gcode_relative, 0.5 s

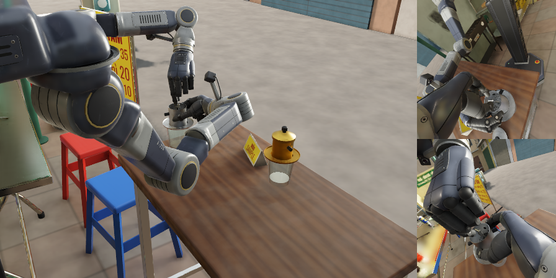R 530 132 937, -55 69 -47, 78 63 0, 49, tips 16 15 124, 24 79 125, 7 79 126, -10 43 56, -22 42 51. L 526 136 986, 0 0 -100, 73 68 1, 5, tips 15 -33 124, 16 -60 125, 6 -44 67, -9 -41 59, -21 -40 53. Base. Camera -131 -725 1437, 59 65 -48, 74 -67 0

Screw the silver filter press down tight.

T1 G91 G1 X0.0 Y0.7 Z-0.1 A0.0 B0.0 C0.0 S34.4
T2 G91 G1 X-0.2 Y1.6 Z0.1 A0.0 B0.2 C58.7 S7.8
T2 M100 (middle) 0.1 -1.1 3.3
T2 M100 (ring) 0.1 0.0 2.3
T2 M100 (little) 0.1 0.5 4.3
